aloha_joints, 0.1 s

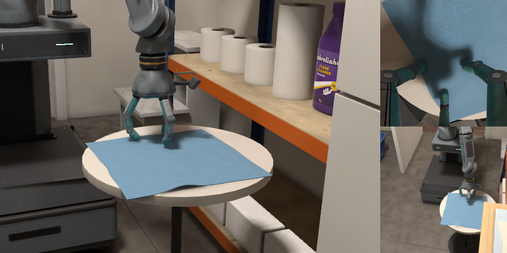R joints -27 61 93 -10 26 72, 556 242 482, 7 1 -100, 65 -76 4, 72, tips 0 -45 147, 39 22 147, -36 23 146. Torso joints 272. Camera 1645 -152 896, -87 38 -32, 39 92 3
[-0.463, 1.060, 1.617, -0.167, 0.458, 1.253, 0.51, 0.000, -0.045, 0.147, 0.039, 0.022, 0.147, -0.036, 0.023, 0.146, 0.272]

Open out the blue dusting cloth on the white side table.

[-0.444, 1.026, 1.626, -0.146, 0.484, 1.184, 0.53, 0.000, -0.046, 0.147, 0.038, 0.023, 0.147, -0.039, 0.023, 0.147, 0.272]
